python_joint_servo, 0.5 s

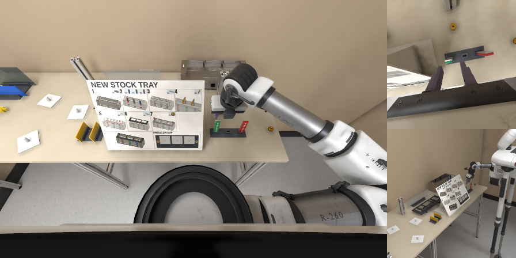R joints 90 91 -80 138 -94 85 47, 598 -114 153, 27 0 -96, 2 -100 0, 41. Torso joints 686. Base. Head 0 57. Camera 239 0 614, 54 0 -84, 0 -100 0
arm.servo_j([1.570, 1.581, -1.405, 2.409, -1.642, 1.491, 0.827])
arm.gripper.move(0.041)
torso.move(0.686)
base.move(0.000, 0.000, 0.000)
head.move(0.000, 1.001)

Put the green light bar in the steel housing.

arm.servo_j([1.563, 1.569, -1.446, 2.440, -1.675, 1.481, 0.857])
arm.gripper.move(0.044)
